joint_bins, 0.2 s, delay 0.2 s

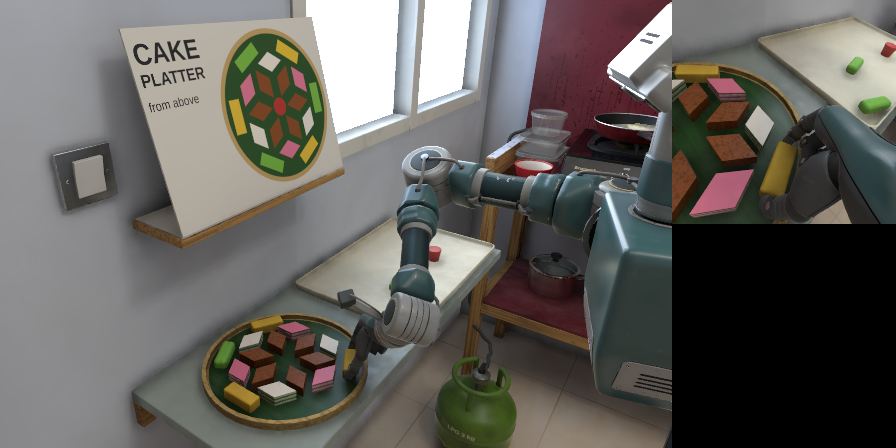R joints 89 22 -117 119 -128 104 6, 471 -61 30, 41 11 -90, 25 -97 -1, 41, tips 15 8 124, 15 84 126, 6 45 65, -10 42 57, -22 41 52. Torso joints 625. Base. Camera 238 673 666, 31 -85 -42, -94 -34 1

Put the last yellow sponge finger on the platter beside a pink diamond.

128 128 128 128 128 128 128 71 128 128 128 128 128 128 128 128 128 128 128 128 128 128 128 128 128 128 128
